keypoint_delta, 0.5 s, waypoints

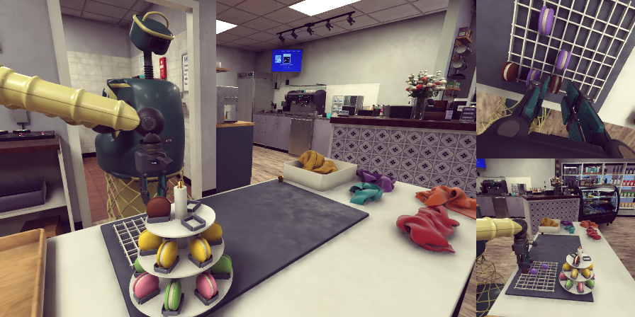R -252 294 653, 0 100 -1, -80 0 -61, 33. Camera 1180, 1 24 97, 100 -2 0

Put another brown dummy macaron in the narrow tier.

R498538500501500501501501501
